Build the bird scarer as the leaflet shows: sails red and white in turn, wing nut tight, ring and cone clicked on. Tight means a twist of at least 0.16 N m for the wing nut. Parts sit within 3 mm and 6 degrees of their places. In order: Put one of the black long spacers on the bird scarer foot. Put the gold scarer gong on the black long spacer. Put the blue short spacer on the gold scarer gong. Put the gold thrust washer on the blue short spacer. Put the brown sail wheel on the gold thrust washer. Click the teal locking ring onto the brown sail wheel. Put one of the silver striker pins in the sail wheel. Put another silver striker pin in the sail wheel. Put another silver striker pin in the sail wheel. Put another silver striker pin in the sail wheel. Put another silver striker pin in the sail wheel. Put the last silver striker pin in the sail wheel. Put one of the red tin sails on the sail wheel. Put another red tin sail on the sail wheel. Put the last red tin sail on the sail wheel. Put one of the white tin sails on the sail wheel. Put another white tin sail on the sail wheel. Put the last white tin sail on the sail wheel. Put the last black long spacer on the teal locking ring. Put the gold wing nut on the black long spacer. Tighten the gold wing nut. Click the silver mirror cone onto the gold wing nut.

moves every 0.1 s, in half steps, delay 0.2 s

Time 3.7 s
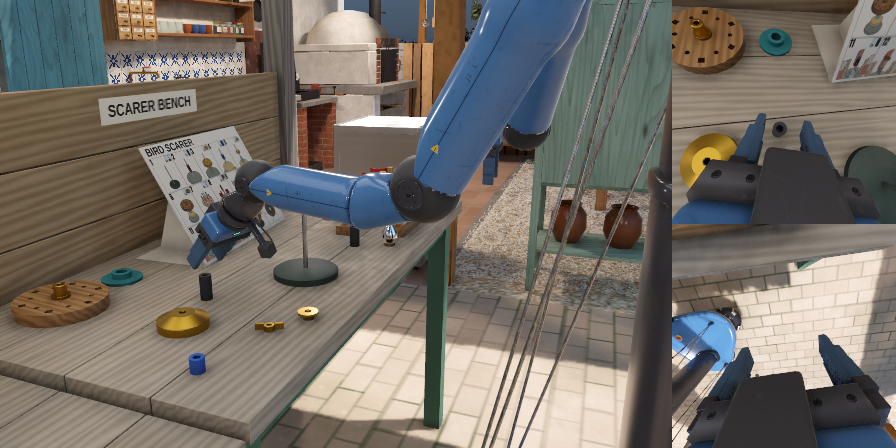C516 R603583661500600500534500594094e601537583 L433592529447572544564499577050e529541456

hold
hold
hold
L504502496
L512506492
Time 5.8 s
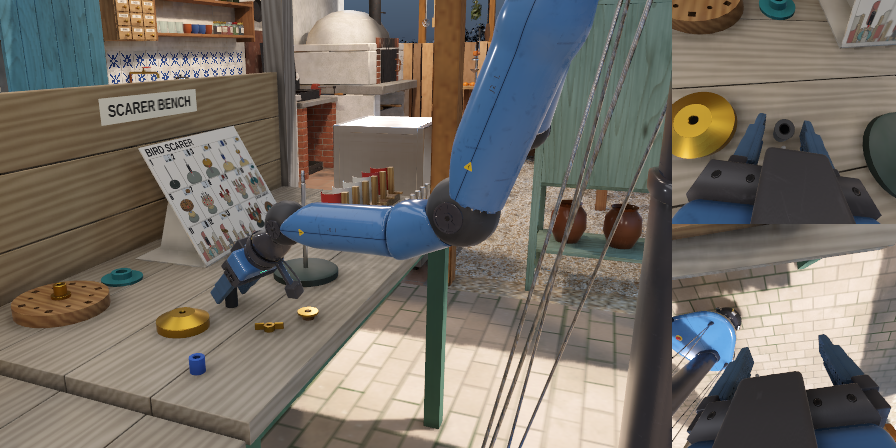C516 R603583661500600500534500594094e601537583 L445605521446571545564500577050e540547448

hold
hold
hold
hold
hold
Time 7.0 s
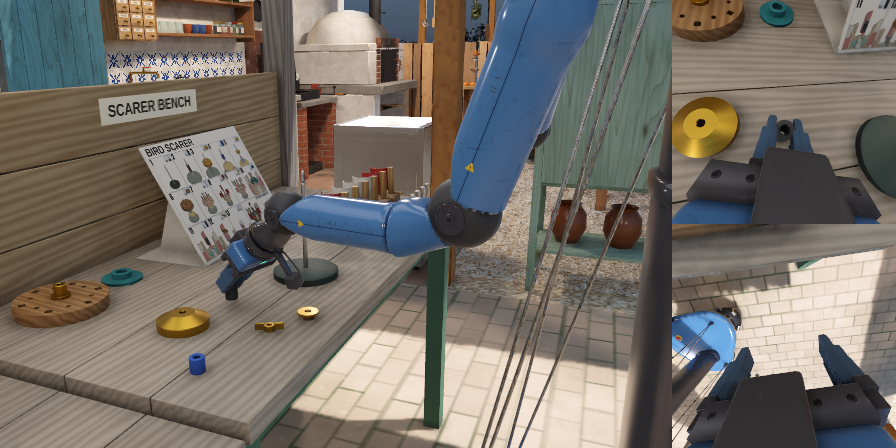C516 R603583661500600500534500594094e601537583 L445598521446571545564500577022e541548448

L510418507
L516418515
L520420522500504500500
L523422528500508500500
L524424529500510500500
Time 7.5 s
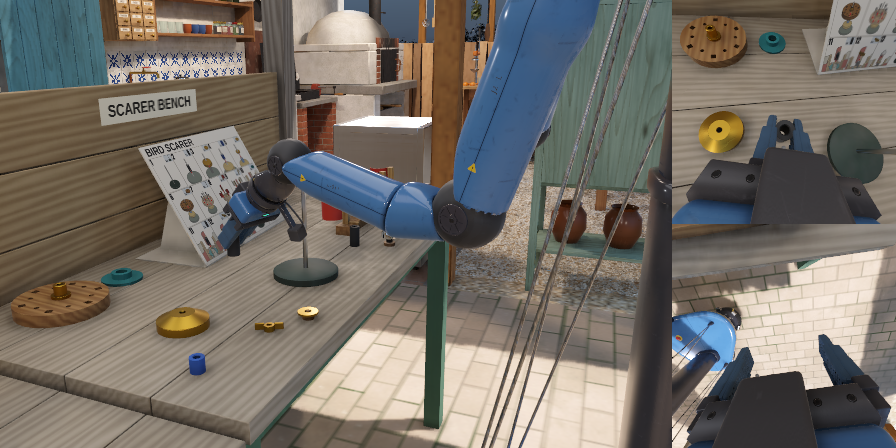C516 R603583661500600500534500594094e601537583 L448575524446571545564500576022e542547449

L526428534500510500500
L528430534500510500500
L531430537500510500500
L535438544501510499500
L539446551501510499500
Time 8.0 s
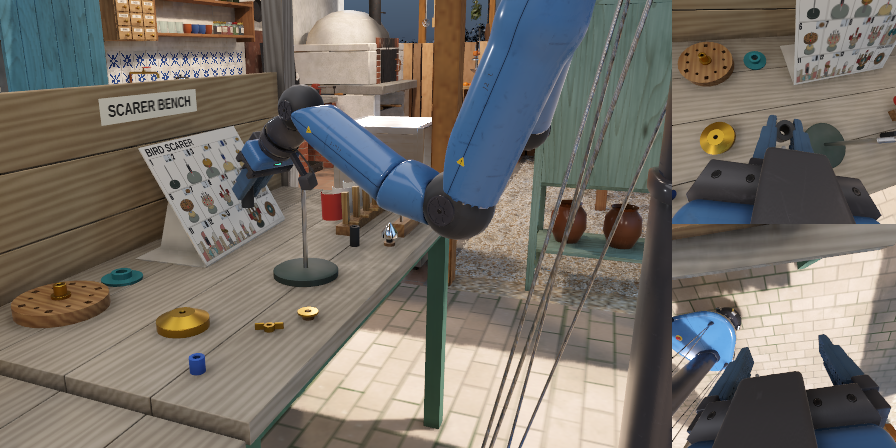C516 R603583661500600500534500594094e601537583 L456555533450571550571500570022e538545455

L546460558500510500500
L550476563500510500500
L556494563500510500500
L557508559500510500500
L549512547500508500500
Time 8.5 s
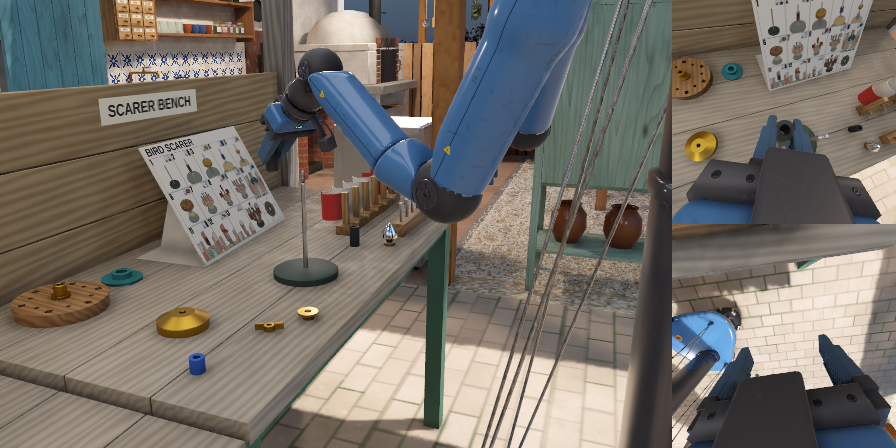C516 R603583661500600500534500594094e601537583 L468544549455571555577500563022e538542464

L538508535501506499500
L526506525
L513504518500502500500
L507500510
hold
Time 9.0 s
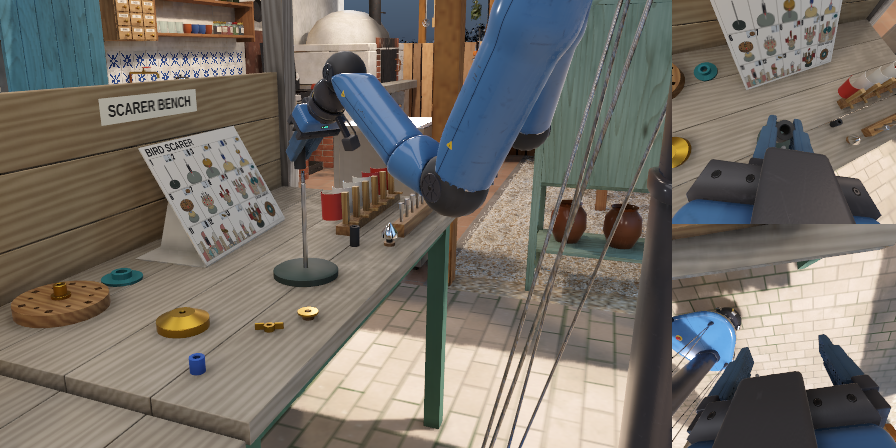C516 R603583661500600500534500594094e601537583 L478547560459571557581500559022e541542467

hold
hold
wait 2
L500502500
hold
L500504500
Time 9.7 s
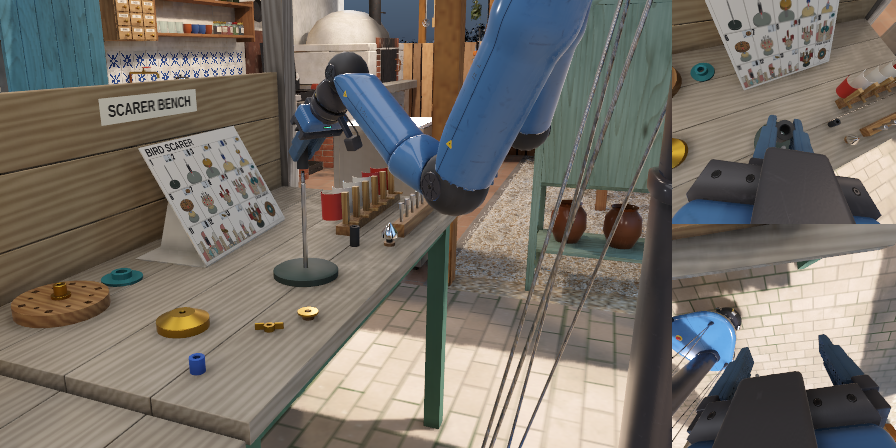C516 R603583661500600500534500594094e601537583 L479547561459571557581500559022e541542467

L501508499
L500512497
L500512497
L500510500
L500510500
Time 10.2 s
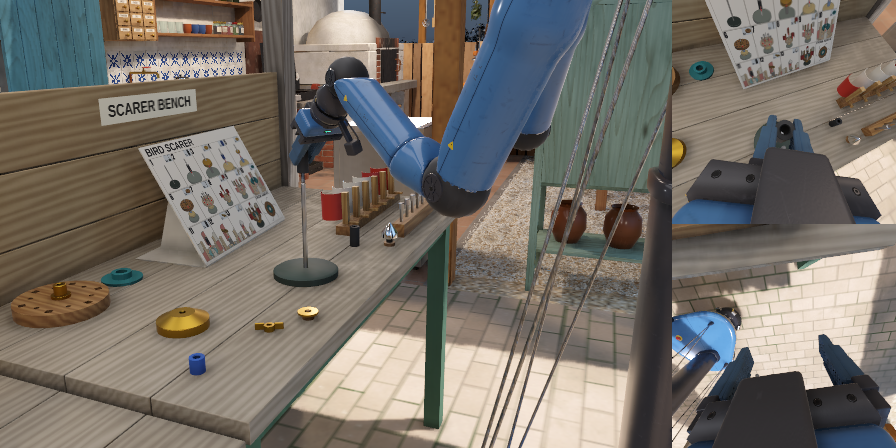C516 R603583661500600500534500594094e601537583 L479549561459571557581500559022e541542466

L500510500
L500512500
L501512499
L501510499
L501508501
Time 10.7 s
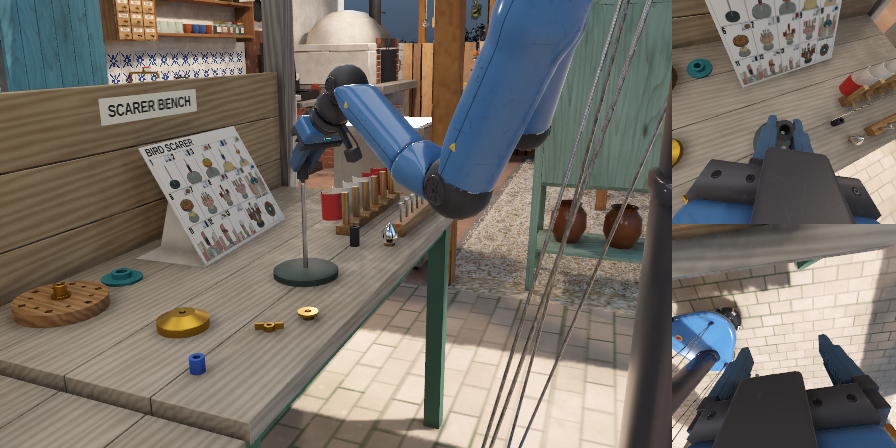C516 R603583661500600500534500594094e601537583 L479552561459571557581500559022e542543465

L501510501
L501510499
L501508499
L500510500
L500514500
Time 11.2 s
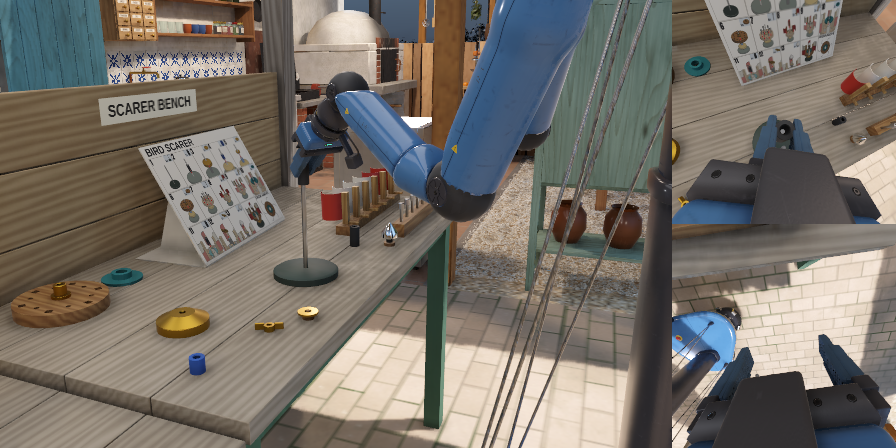C516 R603583662500600500534500594094e601537583 L479555561458571557581500559022e543543464

L501512499
L501508499
L501510499
L503510500
hold
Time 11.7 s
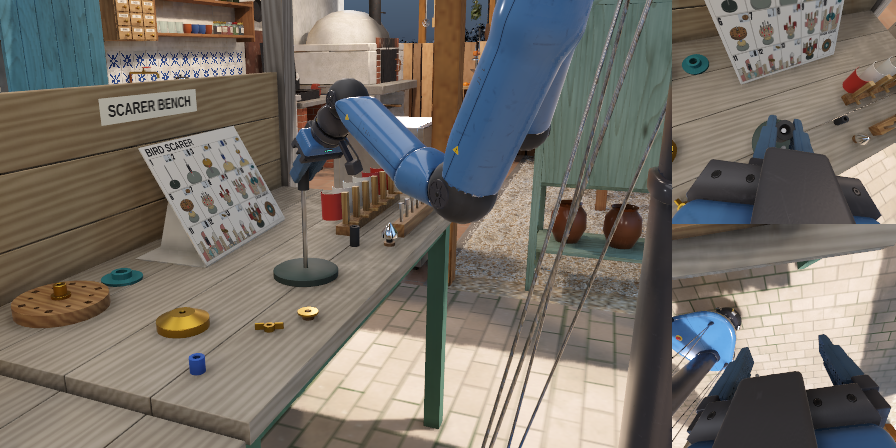C516 R603583662500600500534500594094e601537583 L479558561459571557581500559022e543544463

hold
hold
L501502499
L501506499
L501510499
L501512499
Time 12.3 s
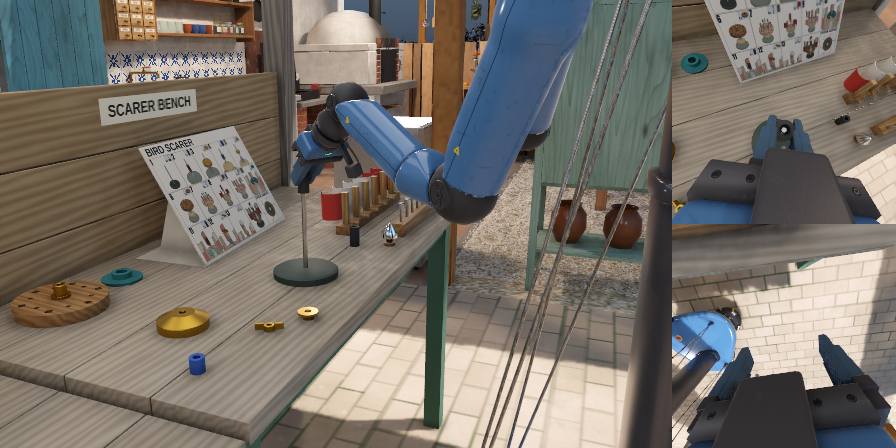C516 R603583661500600500534500594094e601537583 L479560561459571557581500559022e543544463

L501512499
L501510499
L501510499
L500510497
L500508497
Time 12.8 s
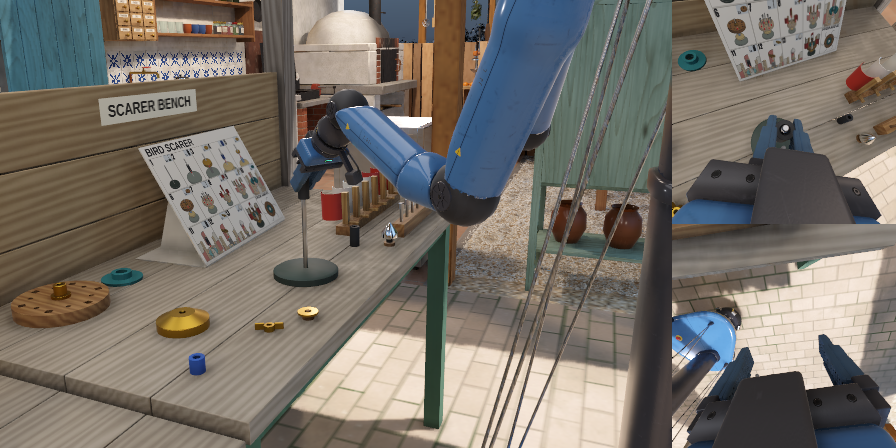C516 R603583661500600500534500594094e601537583 L479563561459571557581500559022e544544462

L500508497
L499510499
L499510499
L499510499
L499510499
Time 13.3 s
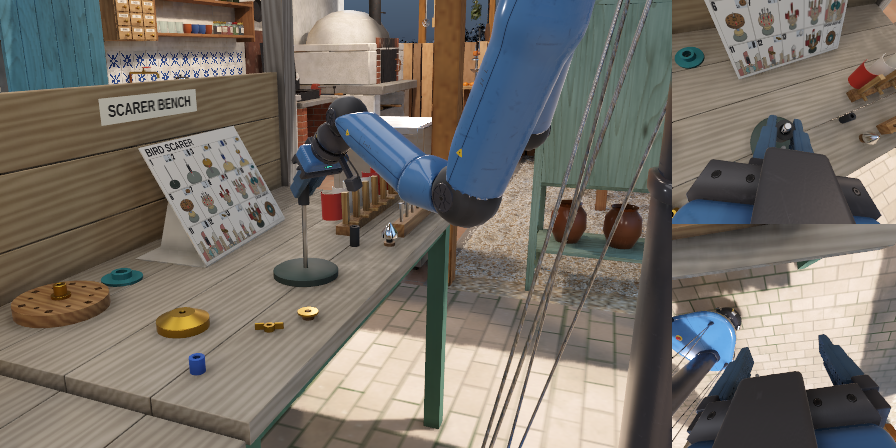C516 R603583662500600500534500594094e601537583 L479566561459571557581500559022e544545462

L499510499
L500510500
L501512499
L501512499
L501510499
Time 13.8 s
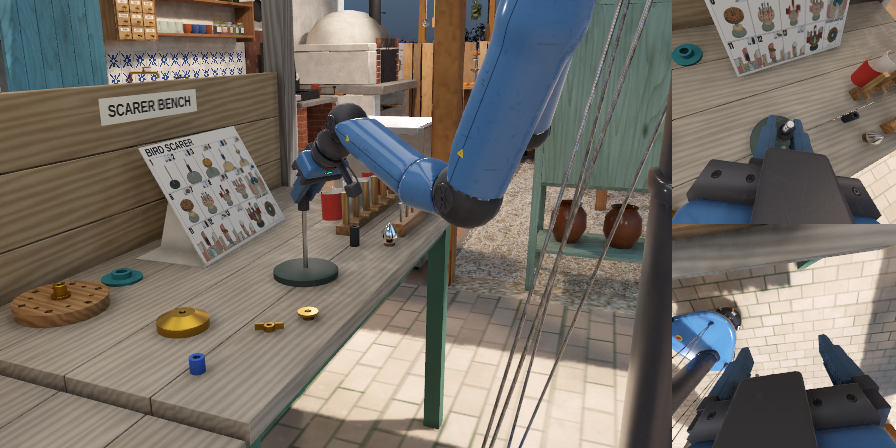C516 R603583662500600500534500594094e601537583 L479569561459571557581500559022e544545461

L501510499
L499510499
L499510499
L500510500
L500510500
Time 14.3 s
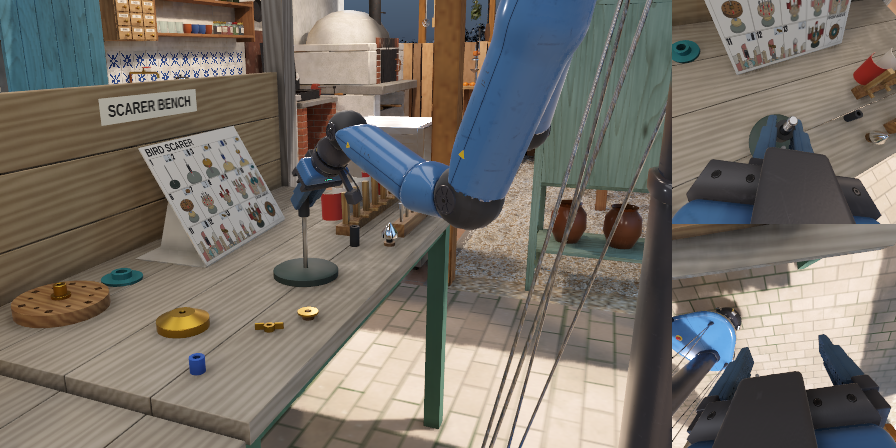C516 R603583662500600500534500594094e601537583 L479572561459571557581500559022e545545461

L500510500
L500510500
L500510500
L500510500
L501510499
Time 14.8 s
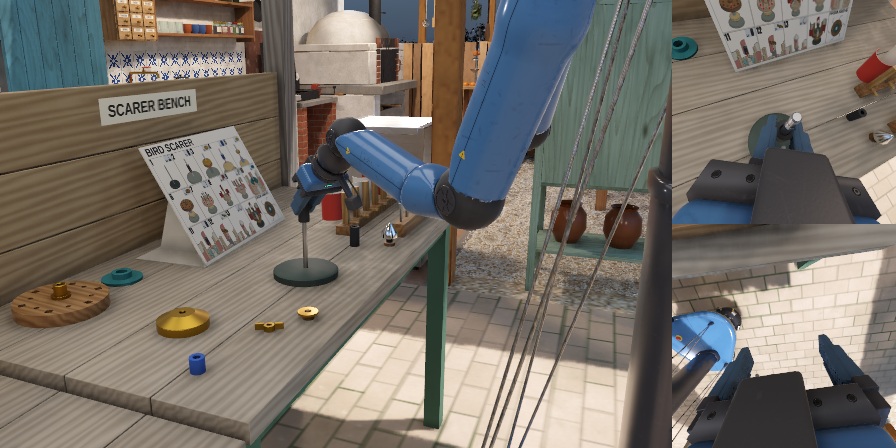C516 R603583661500600500534500594094e601537583 L479575561459571557581500559022e545545460

L500510497
L499510499
L499510499
L500510497
L500512497
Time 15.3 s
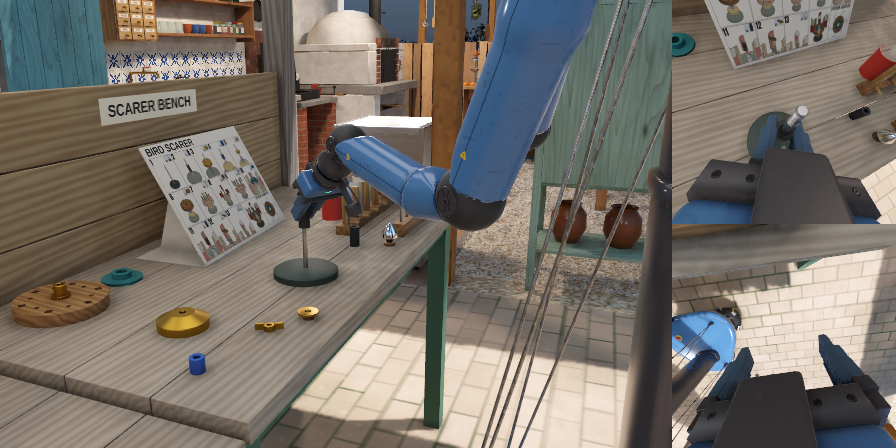C516 R603583662500600500534500594094e601537583 L479578561459571557581500559022e545545460

L500512497
L500512497
L500512497
L500512497
L500510497
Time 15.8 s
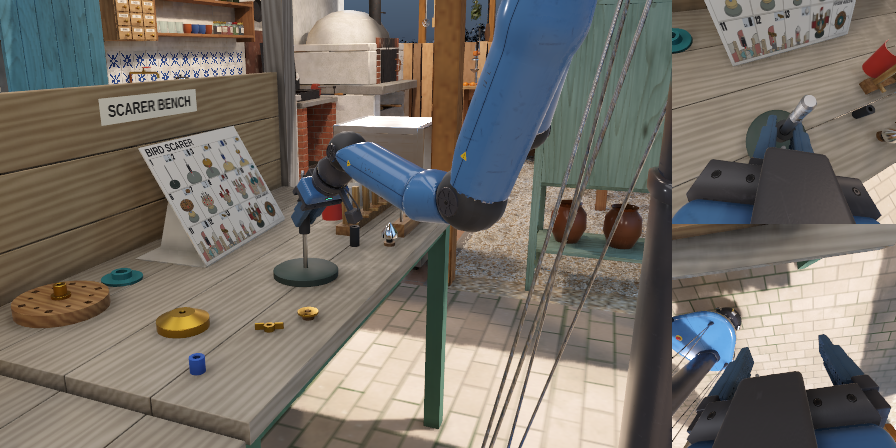C516 R603583662500600500534500594094e601537583 L479582561459571557581500559022e545546459

L500510497
L500512497
L500512497
L500510497
L499510496
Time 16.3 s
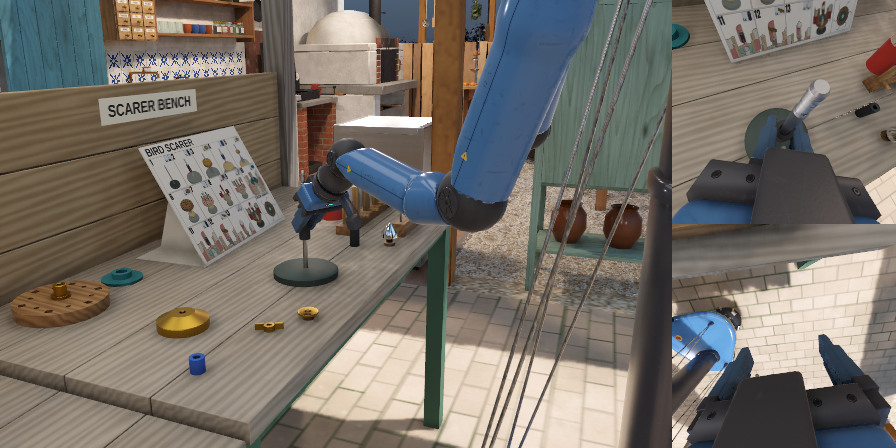C516 R603583662500600500534500594094e601537583 L479585561459571557581500559022e545546459

L499510496
L499512496
L499512496
L499512496
L499512496
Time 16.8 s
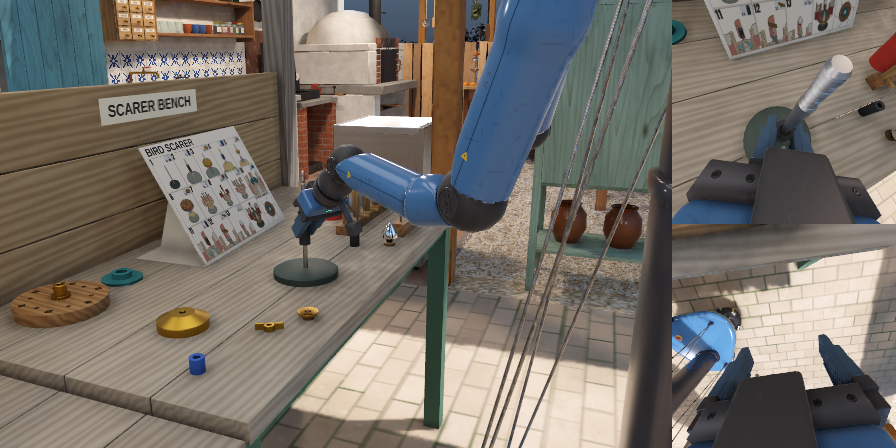C516 R603583662500600500534500594094e601537583 L479588561459571558581500558022e545546459

L500512497
L500512497
L502512496
L502512496
L500512497
